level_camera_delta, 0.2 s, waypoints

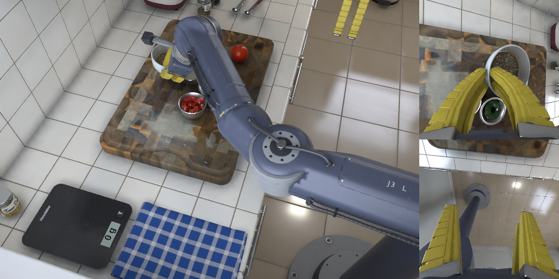R 307 518 688, 0 100 0, 32 0 95, 110. L -107 737 742, -36 84 41, 17 -37 91, 3. Camera 869, 0 82 57, 100 -1 0

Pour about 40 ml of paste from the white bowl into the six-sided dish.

R500500500500500500501 L504496508496500507497
